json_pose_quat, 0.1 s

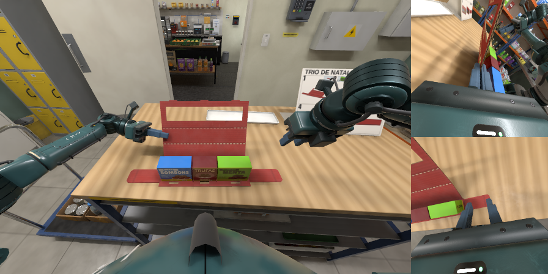R 399 -245 178, 42 1 -91, 1 -100 0, 32. L 505 149 112, -9 -98 -19, -90 -1 44, 2. Base. Head 0 41. Camera 113 0 446, 75 0 -66, 0 -100 0
{"right": {"position": [0.399, -0.245, 0.178], "rotation": [0.002, -0.977, -0.006, -0.213], "gripper": 0.032}, "left": {"position": [0.505, 0.149, 0.112], "rotation": [0.556, 0.639, -0.432, 0.310], "gripper": 0.002}, "base": [0.000, 0.000, 0.000], "head": [-0.001, 0.721]}

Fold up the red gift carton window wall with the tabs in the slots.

{"right": {"position": [0.379, -0.254, 0.174], "rotation": [0.002, -0.989, -0.002, -0.149]}, "left": {"position": [0.498, 0.149, 0.116], "rotation": [0.531, 0.620, -0.463, 0.346], "gripper": 0.000}}
